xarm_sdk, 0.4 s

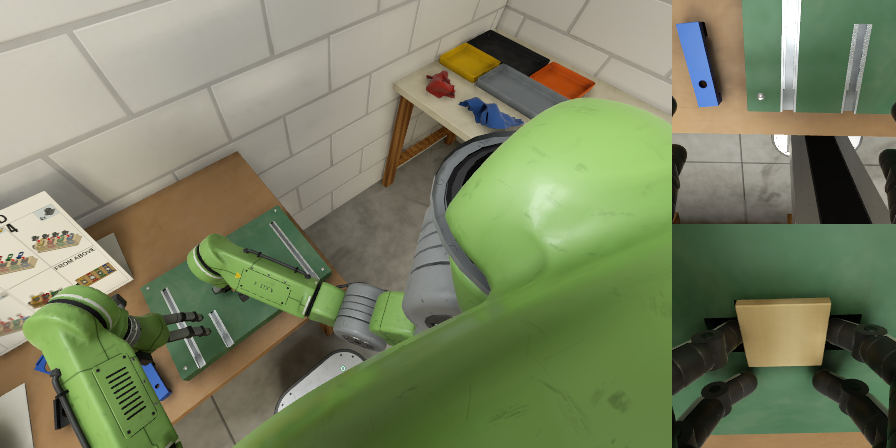R 482 4 46, 29 0 -96, 0 100 0, 47, tips 19 -31 147, 18 32 147, -18 27 146, -18 -26 146. L 364 180 158, 0 0 -100, 0 -100 0, 126, tips 18 74 147, 18 -74 147, -18 -74 147, -18 74 147. Base. Camera 85 -41 811, 40 -31 -86, -61 -79 0
right.set_servo_cartesian([482.3, 3.7, 46.4, 179.9, 17.1, -180.0])
right.set_gripper_position(314)
right.move_thumb(18.7, -30.7, 146.9)
right.move_index(18.4, 31.9, 147.2)
right.move_middle(-18.4, 26.6, 146.1)
right.move_ring(-18.4, -26.4, 146.2)
left.set_servo_cartesian([364.3, 179.5, 157.7, 179.9, -0.2, 0.0])
left.set_gripper_position(850)
left.move_thumb(18.4, 74.0, 146.6)
left.move_index(18.4, -74.1, 146.5)
left.move_middle(-18.4, -74.1, 146.5)
left.move_ring(-18.4, 74.1, 146.5)
base.move(0.0, 0.0, 0.0)

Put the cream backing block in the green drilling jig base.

right.set_servo_cartesian([482.2, 3.7, 46.4, 179.9, 17.1, -180.1])
right.set_gripper_position(327)
right.move_thumb(18.6, -32.2, 146.9)
right.move_index(18.4, 33.3, 147.1)
right.move_middle(-18.4, 27.4, 146.0)
right.move_ring(-18.4, -26.3, 146.2)
left.set_servo_cartesian([364.5, 179.8, 157.6, 179.8, -0.2, 0.0])
